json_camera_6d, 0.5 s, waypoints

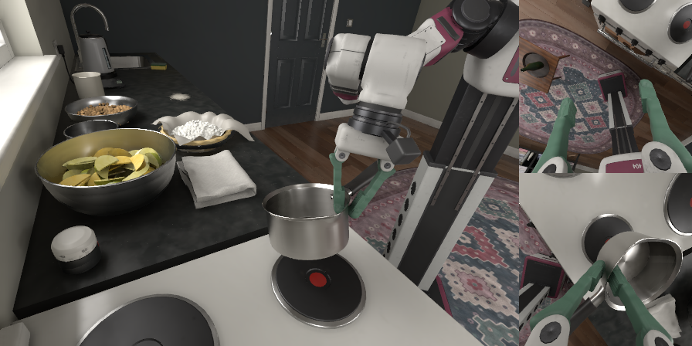R 137 52 424, -18 93 33, -97 -23 11, 4. L 513 -87 223, -5 85 52, -95 -19 23, 100. Camera 398, 5 -85 -52
{"right": {"position": [0.137, 0.052, 0.424], "rotation": [-0.177, 0.300, -0.937, -0.967, -0.229, 0.109], "gripper": 0.004}, "left": {"position": [0.513, -0.087, 0.223], "rotation": [-0.296, 0.488, -0.821, -0.954, -0.195, 0.228], "gripper": 0.100}}

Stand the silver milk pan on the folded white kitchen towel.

{"right": {"position": [0.028, -0.050, 0.551], "rotation": [-0.396, 0.260, -0.881, -0.889, -0.349, 0.296], "gripper": 0.000}, "left": {"position": [0.514, -0.088, 0.224], "rotation": [-0.296, 0.486, -0.822, -0.954, -0.195, 0.228], "gripper": 0.100}}
